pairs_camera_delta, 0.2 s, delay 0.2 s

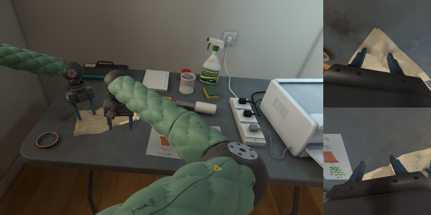R -167 76 864, -6 77 63, -99 2 -11, 70. L -352 33 994, 15 91 38, 80 -34 49, 60. Camera 685, 6 -78 -63

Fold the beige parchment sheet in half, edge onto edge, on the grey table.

R: position x=+0 y=+0 z=+0 | L: position x=+0 y=+1 z=+0 rotation rx=+0.1 ry=+0.1 rz=-0.1
